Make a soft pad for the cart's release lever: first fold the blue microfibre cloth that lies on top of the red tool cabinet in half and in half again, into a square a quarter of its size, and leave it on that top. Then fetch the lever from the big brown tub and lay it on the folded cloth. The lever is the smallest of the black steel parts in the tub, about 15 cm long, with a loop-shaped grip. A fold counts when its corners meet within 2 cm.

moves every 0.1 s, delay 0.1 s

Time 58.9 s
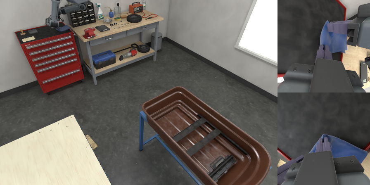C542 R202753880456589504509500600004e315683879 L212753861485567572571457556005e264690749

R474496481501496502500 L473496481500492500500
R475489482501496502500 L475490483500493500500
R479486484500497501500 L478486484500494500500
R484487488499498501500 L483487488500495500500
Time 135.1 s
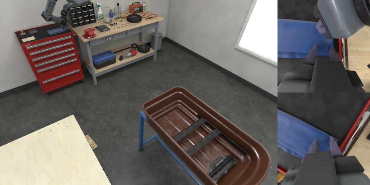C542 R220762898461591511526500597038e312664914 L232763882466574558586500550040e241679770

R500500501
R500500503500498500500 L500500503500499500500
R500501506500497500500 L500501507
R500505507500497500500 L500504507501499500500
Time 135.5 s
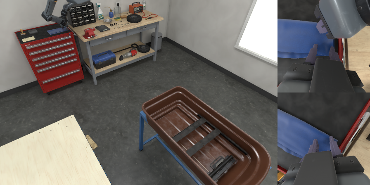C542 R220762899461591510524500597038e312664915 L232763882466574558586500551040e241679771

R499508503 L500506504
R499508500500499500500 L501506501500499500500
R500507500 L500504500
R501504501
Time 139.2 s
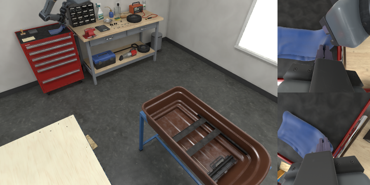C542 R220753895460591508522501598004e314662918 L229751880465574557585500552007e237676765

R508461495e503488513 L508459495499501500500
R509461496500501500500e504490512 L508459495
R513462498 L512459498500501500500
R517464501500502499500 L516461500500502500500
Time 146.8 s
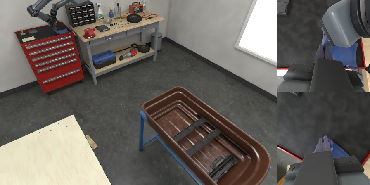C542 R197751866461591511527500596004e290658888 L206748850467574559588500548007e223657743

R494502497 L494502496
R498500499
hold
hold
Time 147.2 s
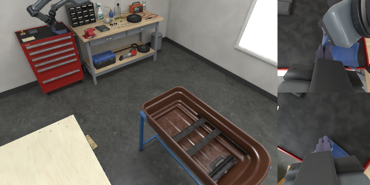C542 R195752864460591511527500596004e288657881 L204749849467574559588500548007e223656742

R504495503 L504494503
R508488506 L508487507
R513480511 L512478512
R516473514 L516471514
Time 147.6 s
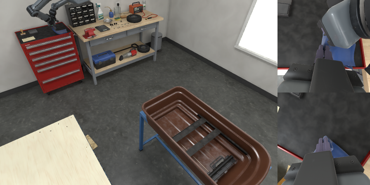C542 R197748866460591511527500596004e289657887 L206745851467574559588500548007e223656742

R519469516 L519468516500501499500e494492504
R520469516e514493534 L519467517e493492507
R520469516 L519467517500500500500e495496509
R520469517500500499500 L521468518e496498511
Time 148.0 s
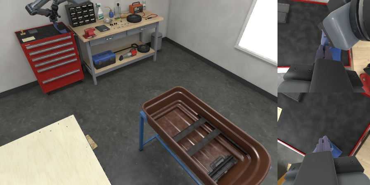C542 R206734873460591511527500596004e296655904 L214730858468574559588500548007e220653743

R521470519 L521469519e496499515
R521470520 L520469520e496499519
R522471521 L522470521e497501523
R522471521 L522471521e498503526
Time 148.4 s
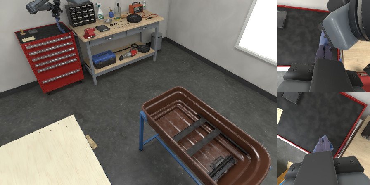C542 R215720882460591511527500596003e303652916 L224716866468574559588500548007e218652750

R522474521e515488522 L522474521e500505529
R522479521e514480524 L522479522e502506532
R522487522e516476526 L522486523
R522494523e519482523 L521493523
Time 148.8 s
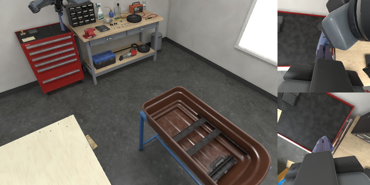C542 R224710891460591511527500596004e310646927 L233706876468574560588500548007e218654762

R522497523e523491519 L522497522
R522499522e526497516 L523499522
R522499523e527497515 L522499523
R522500523e527496514 L522499523
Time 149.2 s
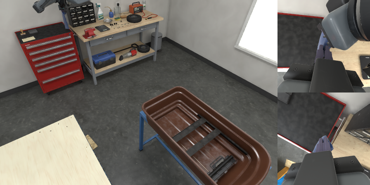C542 R234708902461591511527500596004e320641936 L243705887468574559588500548007e222658776

R521499522 L522499522
R520499521 L520499520
R515499516 L515499516
R510499510 L510499511
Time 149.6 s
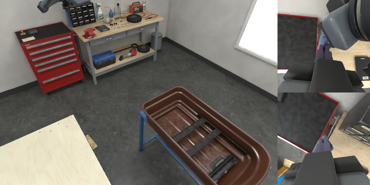C542 R242708911461591511527500596004e332640942 L251704895468574559588500548007e228662788

R505500504 L505500504
L502500501
R499500500
hold
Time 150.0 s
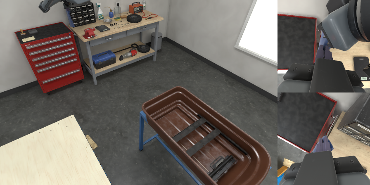C542 R245708913461591511527500596003e335639944 L254704898468574559588500548007e230663792

hold
hold
hold
R500505500 L500505500
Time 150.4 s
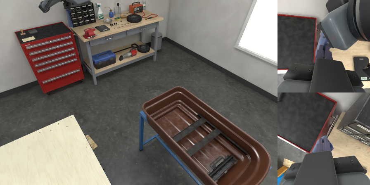C542 R245708913461591511527500596003e335639944 L254704898468574559588500548007e230663792

R500511500 L499510500
R500518500 L499517499
R500522500 L499523499
R500525499 L499525498e492490500
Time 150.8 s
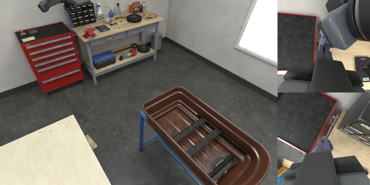C542 R245712914461591511527500596004e336641943 L254708898468574559588500548007e229661791

R498525498 L498524498
R492521495 L491520494
R486516490 L485516489
R479512484 L479512484
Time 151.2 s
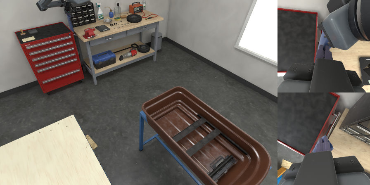C542 R243724912461591511527500596004e335646941 L251720896468574559588500548007e226658790

R476509482e473505487 L477509481e485489480
R475508481 L475509480e486487480
R475509481 L474510482
R476512481 L476511481
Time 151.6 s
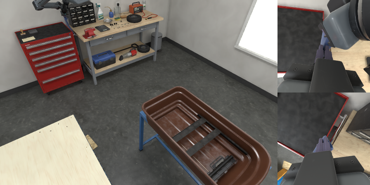C542 R232728904461591511527500596003e324649935 L240724888468574559588500548007e220654782

R476513481 L477512480
R477514481 L477515481e493493482
R478516482 L478516482e494494485
R479518482 L479517482e496497485
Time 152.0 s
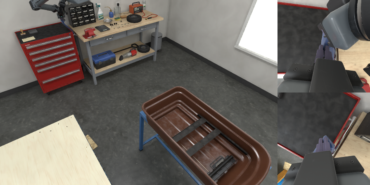C542 R223734896461591511527500596003e314653926 L231730880468574559588500548007e217651773

R480518482 L480519482e498499485
R480517482 L480519481e498498486
R479516482 L479517481
R478515481 L478516481
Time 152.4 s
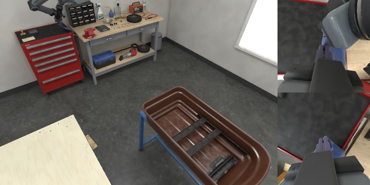C542 R213743887461591511527500596003e305656915 L221739871468574559588500548007e216650766

R478513481 L478515480
R478511480 L477513480
R477509479 L477511480e498496487
R477508480 L477510479e498495488
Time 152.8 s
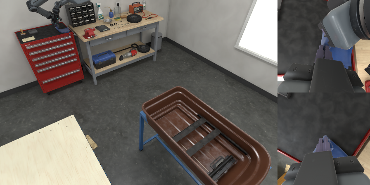C542 R203748878461591511527500596003e296658902 L211745862468574559588500548007e216649759

R478507481 L479509480e499496488
R483506485 L483507484
R489504490 L489504490
R495501496 L495502496
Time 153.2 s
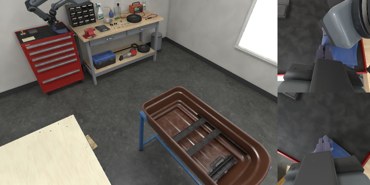C542 R194752870461591511527500596003e288656885 L203749854468574559588500548007e215648754

R498500499
hold
L500500500
hold
hold
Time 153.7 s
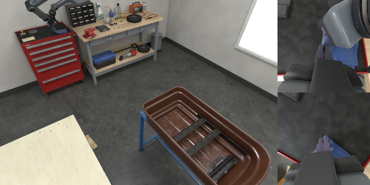C542 R193752869461591511527500596003e287655881 L202749853468574559588500548007e215648754

R501502501500501500500 L500503501500501501500
R502505502500502500500 L501506502500502501500
R505507504500503500500 L504509503500504500500
R509506506500504500500 L507509505500504500500
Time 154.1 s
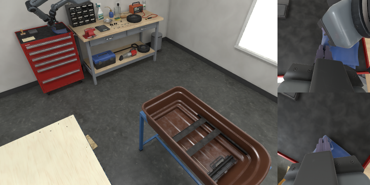C542 R194753870461591512529500596003e287656881 L202751854469574560589500546007e216648754

R513505509500504500500 L511507508500504500500
R517503511500503500500e512505526 L515505510500504500500
R519501511500502500500 L517503510
R520501511500502500500 L518503510500502500500
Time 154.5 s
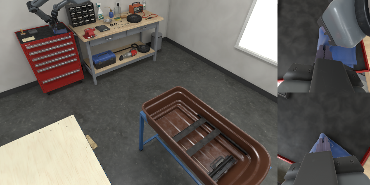C542 R200755874461591514534500594003e291659888 L208754858472574562591500540007e217651758

R519501510 L518502510e502504510
R517500510500501500500 L517501509500501500500e501503510
R512500508500501500500 L512500507
R508500505 L508501504500501500500
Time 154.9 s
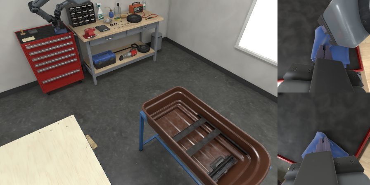C542 R208755879462591515536500593003e298661900 L215754862473574562592500539007e217653762

R504500501 L504501502
R501500500
hold
hold
R504498500500501500500 L503499500
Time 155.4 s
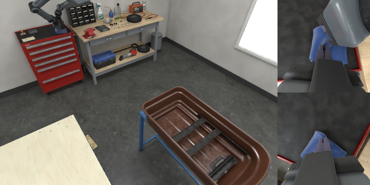C542 R210755879462591515536500593003e300661902 L217755863474574562592500538007e218654763

R509497500 L506499499
R515496501 L510499499500501499500
R519495500 L513499500
R521497501500499499500 L513499500
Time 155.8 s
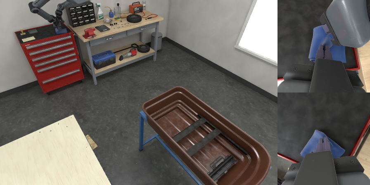C542 R213754879462591515537500593003e302662906 L219754863474574562593500538007e218654762

R520500501500498499500e512499514 L513500500
R514504500500497500500 L509501500
R507508499500496500500 L504502500
R501511498500496500500 L500502498
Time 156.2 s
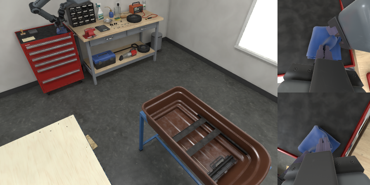C542 R221753880462591514534500594003e308662912 L224754863475574563593500538007e219655762

R497512498500497500500 L497503498
R496511497500498500500 L497502499
R497508498500498500500 L498501499
R499504500
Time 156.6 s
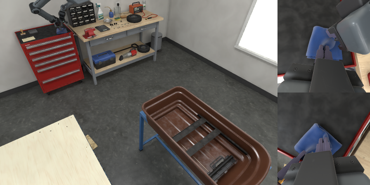C542 R221758879461591512529500596003e307663910 L224755862475574562593500538007e219656762

hold
hold
R500500500500500500519
L500500500
hold
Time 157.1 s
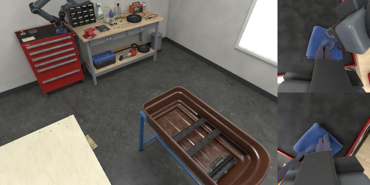C542 R221759879461591511528500596003e307664909 L224755862475574562593500538007e219655762

hold
hold
hold
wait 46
R501496500
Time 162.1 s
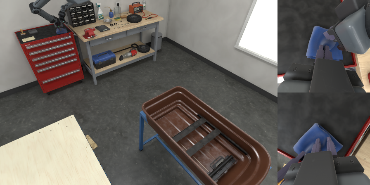C542 R221759879461591511528500596022e307664909 L224755862475574562593500538007e219656762

R501491501
R503486503500499501500
R506484504501497502500
R513486504501493503500
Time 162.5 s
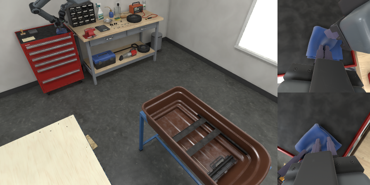C542 R221756879460591511527500596022e308663912 L223755862475574562593500538007e219656762

R519491502501490504500e518490526
R524496499501488505500
R525499494501489505500
R525503487500491505500
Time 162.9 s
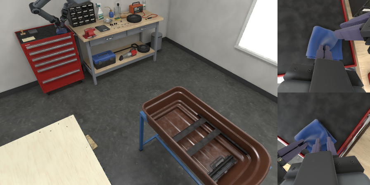C542 R229751880454588507514500599022e316659923 L224755862475574563593500538007e219656762

R523506480500493505500
R520509479500495504500e508503502
R517510480500495504504
R512512483500495504500
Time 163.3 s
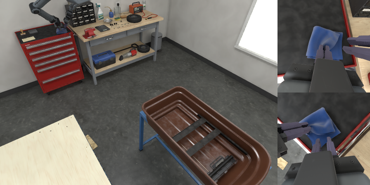C542 R239753874448585502503500600022e322660926 L224755862475574563593500538007e219656762

R507515486500497502506
R502513489500498502500
R500508494
R501504497500499500500
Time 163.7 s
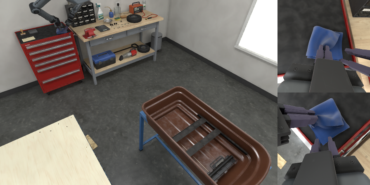C542 R243759866444583499497500600028e323663924 L223755862475574562593500538007e219656762

hold
hold
R500500501
hold
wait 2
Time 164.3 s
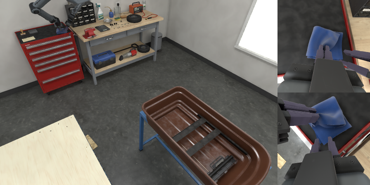C542 R243760866444583498496500600028e323663923 L224755862475574562593500538007e219656762

R498502498
R497505497
R496507496
R495509496
R496509497
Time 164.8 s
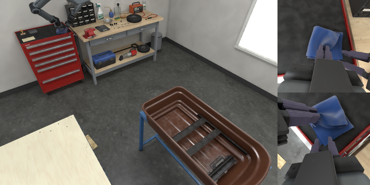C542 R242762865444583498496500600028e322664922 L224755862475574562593500538007e219656762

R499508498499500501500e496501496
R501507500
R499504500500500500500
R500503500
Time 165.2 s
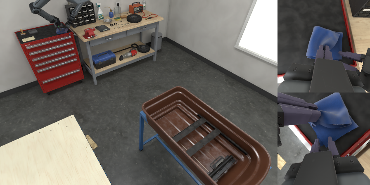C542 R241766864443582497496501600028e320666919 L224755862475574562593500538007e219655762

hold
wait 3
R500501500
R500502500
hold
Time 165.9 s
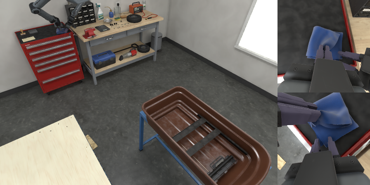C542 R241767864443582498496500600028e320666919 L223755862475574562593500538007e219656762

R501502500
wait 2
R500503500500500500495
hold
R501502500
hold
R501503500
hold
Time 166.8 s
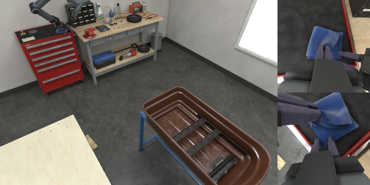C542 R241767864443582498496500600023e320666919 L223755862475574562593500538007e219656762

hold
hold
R501503499500500499495
hold
R502503498500500500495
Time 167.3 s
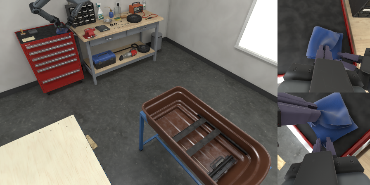C542 R241767864443582498496500600019e320666919 L223755862475574563593500538007e219656762

R503503497
hold
R503504498499500499500
R503503498
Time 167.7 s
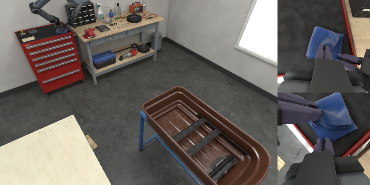C542 R241767864443582498496500600014e320666919 L223755862475574563593500538007e219656762

R503503498
hold
hold
R502499499
R504497499500500499506
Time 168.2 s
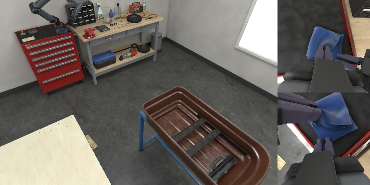C542 R242767863443582498497500600014e320666919 L223755862475574563593500538007e219656762

R504493502
R503489503500500499514 L500500500
R503488504
R503490505
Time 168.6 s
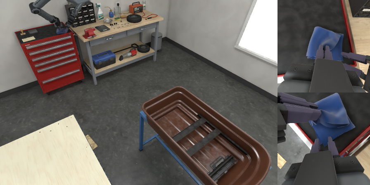C542 R244763864444583498497500600028e322665921 L224755862475574563593500538007e219656762

R502495503
hold
hold
R500500500
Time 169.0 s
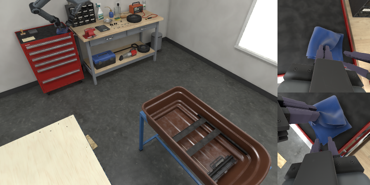C542 R244761865444583498496500600028e323664923 L224755862475574562593500538007e219656762

hold
R501500501497503499500
R502500501494507498500
R502500501491510498500
R502500501489512497497e508503501
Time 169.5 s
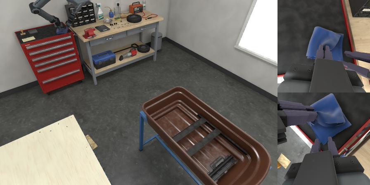C542 R245761865446584497504507600028e324664923 L224755862475574563593500538007e219656762

R503500502488513496500
R502500502488513497500
R502500501488513497500
R502499501488513496500
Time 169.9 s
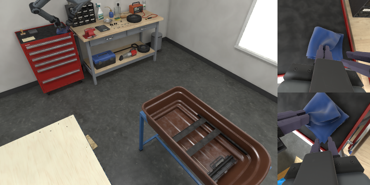C542 R246761866449586492524524594025e329666924 L224756862475574562593500538007e219655762

R502500502489513496500
R502500502489513497500
R502500501488513497500e507503501
R502499501488513497500
